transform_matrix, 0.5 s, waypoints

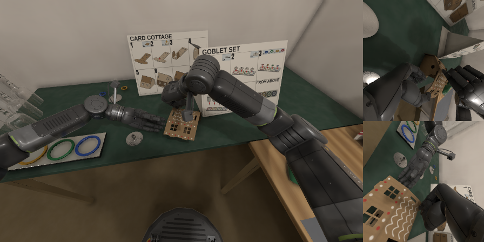R 535 49 119, 39 -13 -91, 23 97 -4, 0, tips 21 43 80, 18 44 123, 6 43 74, -10 40 66, -22 39 59. L 478 112 96, -30 -95 7, -53 22 82, 35, tips 15 -22 124, 21 -71 125, 4 -72 125, -13 -72 122, -28 -75 109. Base. Head 3 40. Camera 162 6 472, 64 4 -77, 5 -100 -1
right matrix: -0.890 0.229 0.394 0.535 0.191 0.973 -0.133 0.049 -0.414 -0.043 -0.909 0.119; gripper: 0.000; thumb: 0.021 0.043 0.080; index: 0.018 0.044 0.123; middle: 0.006 0.043 0.074; ring: -0.010 0.040 0.066; little: -0.022 0.039 0.059
left matrix: 0.796 -0.526 -0.300 0.478 -0.212 0.222 -0.952 0.112 0.567 0.821 0.065 0.096; gripper: 0.035; thumb: 0.015 -0.022 0.124; index: 0.021 -0.071 0.125; middle: 0.004 -0.072 0.125; ring: -0.013 -0.072 0.122; little: -0.028 -0.075 0.109
base: 0.000 0.000 0.000
head: 0.053 0.699

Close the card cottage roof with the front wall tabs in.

right matrix: -0.894 0.230 0.386 0.535 0.189 0.972 -0.140 0.048 -0.407 -0.052 -0.912 0.111; thumb: 0.021 0.044 0.080; index: 0.016 0.057 0.127; middle: 0.006 0.044 0.074; little: -0.022 0.039 0.060
left matrix: 0.835 -0.475 -0.279 0.447 -0.261 0.105 -0.960 0.103 0.485 0.874 -0.036 0.083; thumb: 0.015 -0.022 0.125; index: 0.021 -0.072 0.125
